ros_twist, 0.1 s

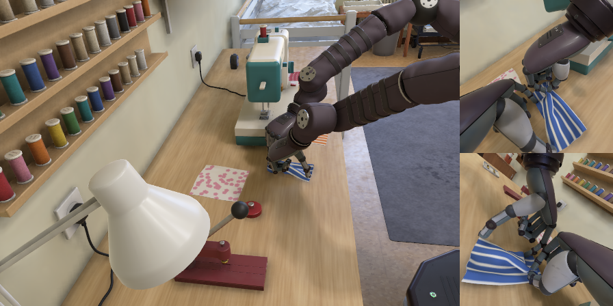R 759 -108 17, 21 11 -97, 63 75 22, 0, tips 15 36 139, 16 50 140, 7 37 65, -9 36 57, -23 35 52. L 716 -46 20, -17 -17 -97, -95 30 11, 60, tips 15 10 140, 16 -94 141, 7 -35 80, -9 -32 70, -22 -32 62. Camera 677 841 674, 20 -81 -55, -98 -19 -8

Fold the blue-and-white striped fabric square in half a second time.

right_twist: {linear: {x: 0.000, y: 0.000, z: 0.000}, angular: {x: 0.00, y: 0.00, z: 0.00}}
right_gripper: {position: 0.000}
right_thumb: {thumb_x: 0.000, thumb_y: 0.000, thumb_z: 0.000}
right_index: {index_x: 0.000, index_y: 0.000, index_z: 0.000}
right_middle: {middle_x: 0.000, middle_y: 0.000, middle_z: 0.000}
right_ring: {ring_x: 0.000, ring_y: 0.000, ring_z: 0.000}
right_little: {little_x: 0.000, little_y: 0.000, little_z: 0.000}
left_twist: {linear: {x: 0.006, y: -0.005, z: -0.012}, angular: {x: -0.03, y: -0.18, z: 0.02}}
left_gripper: {position: 0.043}
left_thumb: {thumb_x: 0.000, thumb_y: 0.037, thumb_z: -0.007}
left_index: {index_x: -0.004, index_y: -0.039, index_z: 0.001}
left_middle: {middle_x: 0.000, middle_y: 0.000, middle_z: 0.017}
left_ring: {ring_x: 0.000, ring_y: 0.000, ring_z: 0.017}
left_little: {little_x: 0.000, little_y: 0.000, little_z: 0.014}
